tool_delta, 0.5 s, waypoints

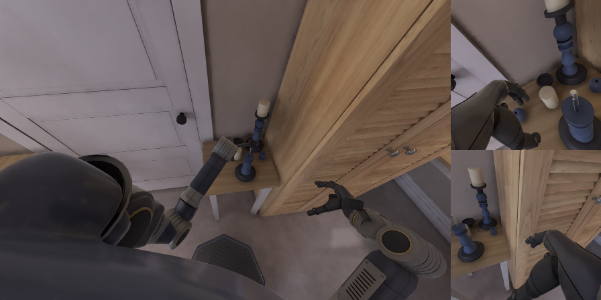R 309 512 175, -42 87 27, 54 0 84, 96, tips 15 -12 123, 23 106 124, 6 106 125, -10 40 66, -22 39 60. L 29 603 430, 15 99 6, 15 4 -99, 60, tips 15 -9 124, 24 -84 125, 6 -84 125, -10 -41 66, -21 -39 60. Base. Camera 1496, 0 80 60, 100 0 0

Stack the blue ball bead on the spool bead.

R500501500t500500500i500500500r500500500l500500500 L375409586496542498501t500500500i500500500m500500500r500500500l500500500 B500500500
